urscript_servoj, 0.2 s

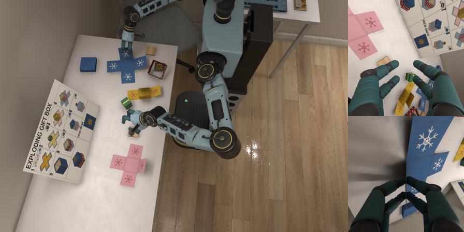R joints 42 36 -57 87 68 -61 -64, 529 -100 854, 19 45 -87, -22 89 41, 0, tips 19 -5 130, 19 6 130, -19 6 130, -19 -5 130. L joints 65 112 -89 139 56 -34 -165, 396 372 982, 61 -9 -79, 68 -45 58, 28, tips 19 22 131, 19 -22 131, -19 -21 131, -19 22 131. Torso joints 754. Base. Camera 165 760 2118, 3 -37 -93, -99 -13 2
servoj([0.7304, 0.6316, -1.0027, 1.5131, 1.1781, -1.0690, -1.1144]) # right
rq_move(255) # right
set_thumb([0.019, -0.005, 0.130]) # right
set_index([0.019, 0.006, 0.130]) # right
set_middle([-0.019, 0.006, 0.130]) # right
set_ring([-0.019, -0.005, 0.130]) # right
servoj([1.1261, 1.9556, -1.5561, 2.4198, 0.9694, -0.5923, -2.8727]) # left
rq_move(192) # left
set_thumb([0.019, 0.022, 0.131]) # left
set_index([0.019, -0.022, 0.131]) # left
set_middle([-0.019, -0.021, 0.131]) # left
set_ring([-0.019, 0.022, 0.131]) # left
set_torso([0.754])
set_base([0.000, 0.000, 0.0000])

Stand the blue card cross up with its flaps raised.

servoj([0.7834, 0.5925, -1.0727, 1.5616, 1.0086, -1.1521, -0.9745]) # right
set_thumb([0.019, 0.009, 0.122]) # right
set_index([0.019, -0.016, 0.116]) # right
set_middle([-0.019, -0.016, 0.117]) # right
set_ring([-0.019, 0.017, 0.116]) # right
rq_move(191) # left
set_middle([-0.019, -0.022, 0.131]) # left
set_base([0.000, 0.000, 0.0002])
